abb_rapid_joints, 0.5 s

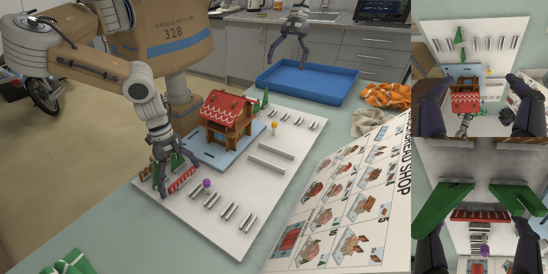R joints 95 60 -122 113 -52 -21 48, 378 -378 38, 26 0 -97, 0 100 0, 125, tips 0 -71 146, 0 70 147. L joints 116 24 -115 87 -56 33 -20, 452 139 231, 0 -34 -94, 100 0 -1, 100, tips 0 59 146, 0 -58 146. Torso joints 521. Base. Camera 736 -660 528, -52 60 -61, 78 62 -7
T_ROB_R: MoveAbsJ [94.6,60.0,-122.0,113.2,-52.3,-20.9,47.7], vmax, fine, tool0;
T_ROB_R: g_MoveTo 125.1;
T_ROB_R: Set_thumb [0.0,-71.3,146.4];
T_ROB_R: Set_index [0.0,70.4,147.1];
T_ROB_L: MoveAbsJ [116.4,24.0,-115.3,86.6,-56.4,32.6,-19.7], vmax, fine, tool0;
T_ROB_L: g_MoveTo 100.2;
T_ROB_L: Set_thumb [0.0,58.8,146.4];
T_ROB_L: Set_index [0.0,-58.0,146.3];
Set_torso [521.4];
Set_base [0.0,0.0,0.0];

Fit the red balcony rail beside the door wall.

T_ROB_R: MoveAbsJ [94.6,59.6,-121.8,113.3,-52.5,-20.9,48.2], vmax, fine, tool0;
T_ROB_R: g_MoveTo 121.8;
T_ROB_R: Set_thumb [0.0,-68.3,147.4];
T_ROB_R: Set_index [0.0,67.4,148.1];
T_ROB_L: g_MoveTo 100.0;
T_ROB_L: Set_thumb [0.0,59.0,146.4];
T_ROB_L: Set_index [0.0,-58.3,146.7];
Set_base [0.0,0.1,0.0];
